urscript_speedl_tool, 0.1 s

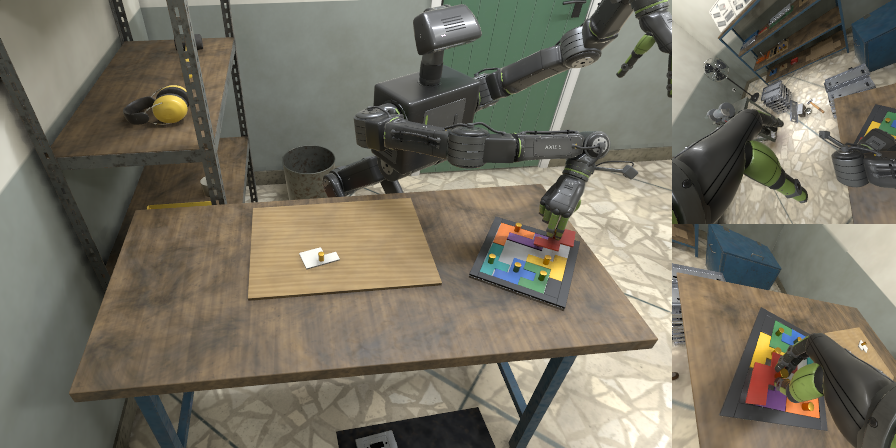R 547 770 878, 1 100 -4, -66 -3 -75, 5, tips 14 37 124, 23 58 125, 6 57 125, -10 43 56, -22 42 51. L 675 424 978, -1 100 0, -54 0 84, 96, tips 15 12 123, 21 -106 124, 4 -106 125, -13 -107 122, -28 -104 102. Base. Camera 1687, 0 64 76, 100 1 0

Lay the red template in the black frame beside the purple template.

speedl(in_tool([0.004, -0.002, 0.006, -0.01, -0.03, 0.05]), a=5) # right
rq_move(255) # right
set_thumb([0.000, 0.000, 0.000]) # right
set_index([0.000, 0.000, 0.000]) # right
set_middle([0.000, 0.000, 0.000]) # right
set_ring([0.000, 0.000, 0.000]) # right
set_little([0.000, 0.000, 0.000]) # right
speedl(in_tool([0.000, 0.000, 0.000, 0.00, 0.00, 0.00]), a=5) # left
rq_move(0) # left
set_thumb([0.000, 0.000, 0.000]) # left
set_index([0.000, 0.000, 0.000]) # left
set_middle([0.000, 0.000, 0.000]) # left
set_ring([0.000, 0.000, 0.000]) # left
set_little([0.000, 0.000, 0.000]) # left
set_base([0.000, 0.000, 0.00])
